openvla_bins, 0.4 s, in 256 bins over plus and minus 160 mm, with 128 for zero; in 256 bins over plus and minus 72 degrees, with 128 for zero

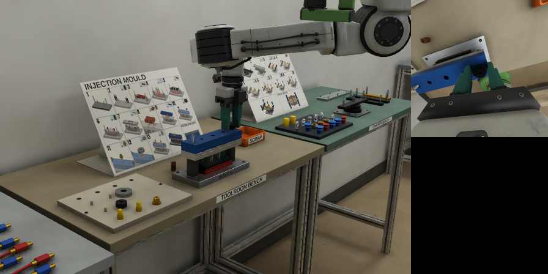R 79 -39 1589, -2 95 30, 75 -18 64, 37. Base. Camera 570, 2 -95 -30

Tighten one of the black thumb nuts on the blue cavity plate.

128 128 128 130 42 101 99 128 128 128
